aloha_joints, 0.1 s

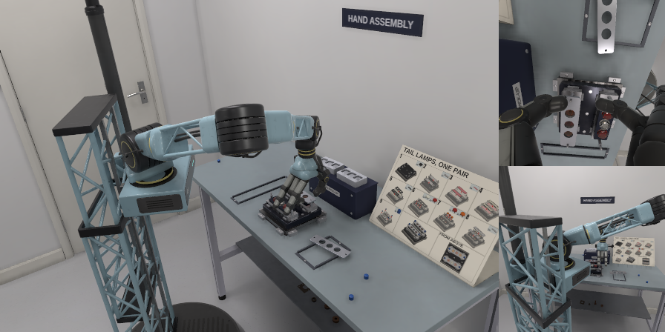R joints 52 69 76 125 -80 67 -144, 585 35 111, 1 0 -100, -85 -53 -1, 45, tips 0 -36 158, 30 125 157, 0 33 160, -30 125 157. Torso joints 603. Base. Camera 405 -1268 936, -1 89 -46, 99 -4 -10
[0.908, 1.209, 1.326, 2.173, -1.397, 1.169, -2.510, 0.30, 0.000, -0.036, 0.158, 0.030, 0.125, 0.157, 0.000, 0.033, 0.160, -0.030, 0.125, 0.157, 0.603, 0.000, 0.000, 0.000]

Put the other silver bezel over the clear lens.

[0.979, 1.230, 1.300, 2.144, -1.419, 1.167, -2.643, 0.30, 0.000, -0.036, 0.158, 0.030, 0.124, 0.158, 0.000, 0.033, 0.160, -0.030, 0.125, 0.156, 0.603, 0.000, 0.000, 0.000]
